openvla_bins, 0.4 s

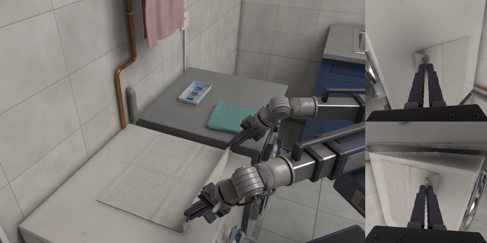R 175 87 1147, -56 55 62, 71 70 2, 4. L 22 262 892, -54 51 67, -72 -70 -5, 7. Camera 1633, -1 -83 -56

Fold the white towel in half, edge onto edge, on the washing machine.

68 91 138 156 116 155 0 68 91 139 145 108 157 21
